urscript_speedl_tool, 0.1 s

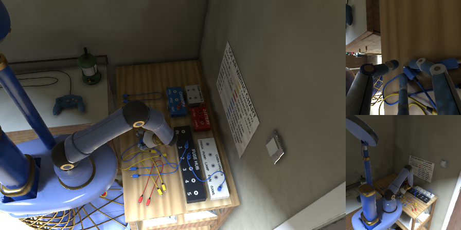R -113 1294 723, -57 72 39, 60 69 -40, 25, tips 0 -19 146, 18 11 146, -19 11 146. Base. Camera 2098, 3 83 56, 100 -4 0

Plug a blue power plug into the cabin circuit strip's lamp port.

speedl(in_tool([0.000, 0.002, 0.004, 0.00, 0.00, 0.00]), a=5)
rq_move(219)
set_thumb([0.000, 0.031, -0.012])
set_index([-0.024, -0.012, -0.011])
set_middle([0.021, -0.011, -0.012])
set_base([0.000, 0.000, 0.00])
